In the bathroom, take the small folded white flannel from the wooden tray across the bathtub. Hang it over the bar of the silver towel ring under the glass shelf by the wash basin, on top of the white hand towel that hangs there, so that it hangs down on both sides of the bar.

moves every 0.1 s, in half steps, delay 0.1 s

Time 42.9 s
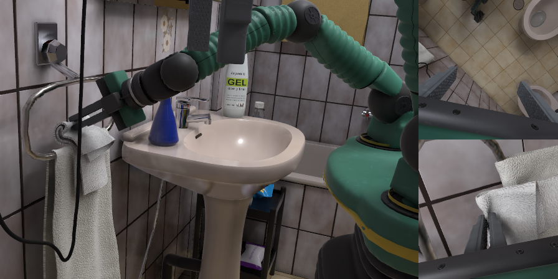C516 R430560473418550528548586484007e549497493 L500509362500600500527500404110e564467398

hold
hold
hold
hold
hold
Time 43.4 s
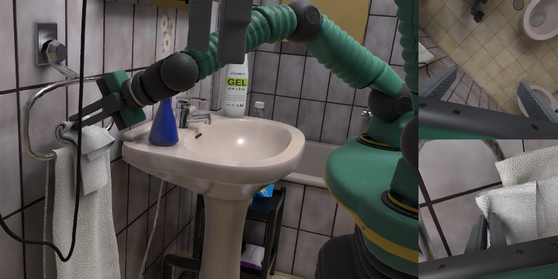C516 R430560473418550528548586484007e549497493 L500509362500600500527500404110e564467398

hold
hold
R496498504500500502500
R491500505
R487502508500498504500
R487500508500498504504
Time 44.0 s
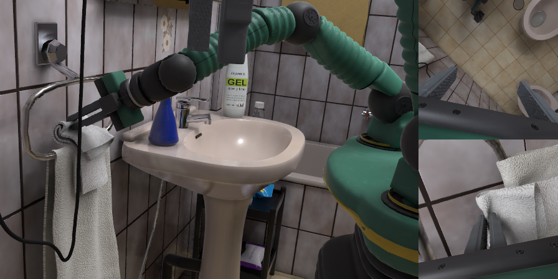C516 R429560474418549528547587484007e548498493 L500509362500600500527500404110e564467398

R491496505
R494490503500500500511
R496488502
R498488504500500500511
R498486502
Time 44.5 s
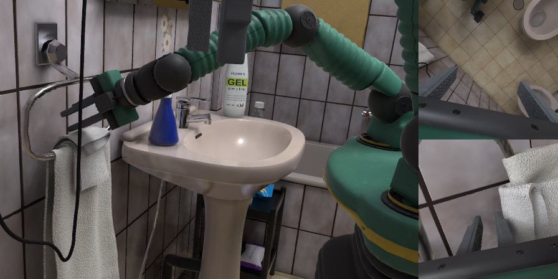C516 R426559475417549528546587484029e547500493 L500509362500600500527500404110e564467398

R498486502
R504486502
R512482499
R522476495
R529472493
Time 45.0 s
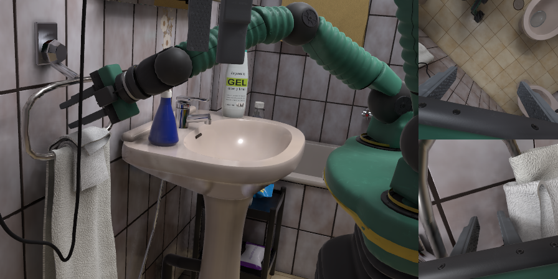C516 R427556475417549528546587485034e548499493 L500509362500600500527500404110e564467398

R543470487
R558470481
R570470478
R577470473
R581470470
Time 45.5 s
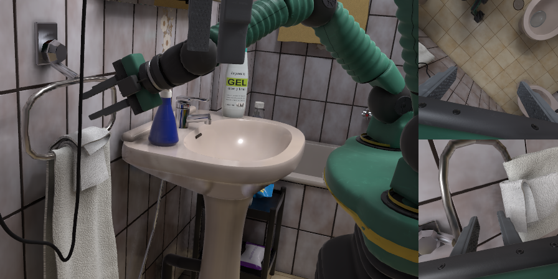C516 R440549470417548527546588485034e556488493 L500509362500600500527500404110e564467398

R581470472e542462499
R581472472e540466499
R579472473e540470497
R570474476e532476500
R558478479e524482501
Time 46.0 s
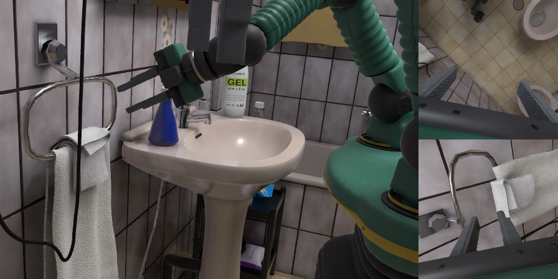C516 R461542462417548527546588485034e568477493 L500509362500600500527500404110e564467398

R545484487e516488502
R533488490e510494501
R518492496e502500502
R508496499
hold
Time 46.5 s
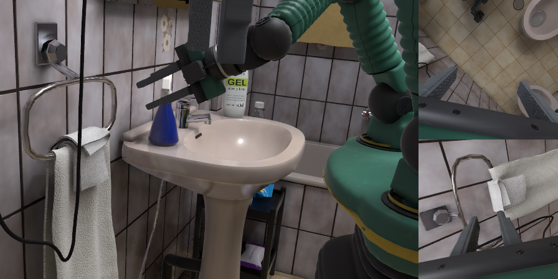C516 R469539459417549527546587484034e573474494 L500509362500600500527500404110e564467398

hold
hold
R485506508500500500495
R465518514500500498484
R444534521499500494500
R430544522497500494491
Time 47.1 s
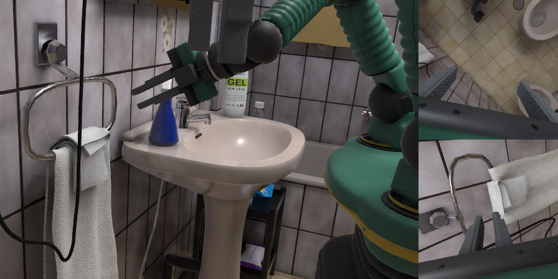C516 R464542461418550528547587484018e570475494 L500509362500600500527500404110e564467398

R423548527497500494500
R423548527497498494493
R427544527497498494500
R434540524
R450530518
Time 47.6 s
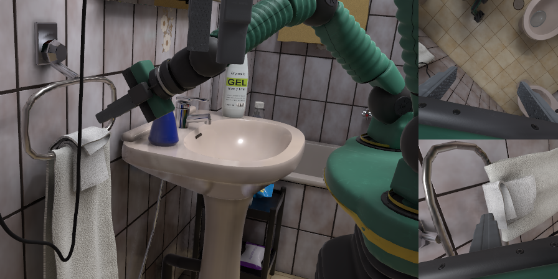C516 R442557468422556527553583483000e554490494 L500509362500600500527500404110e564467398

R465522514
R481516508498500500500
R491514505
R496514502
R500514500
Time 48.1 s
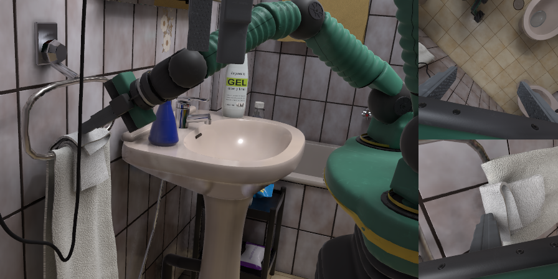C516 R437562470422556527553583482000e550495494 L500509362500600500527500404110e564467398

R504512500
R504508502e493508505
hold
hold
hold
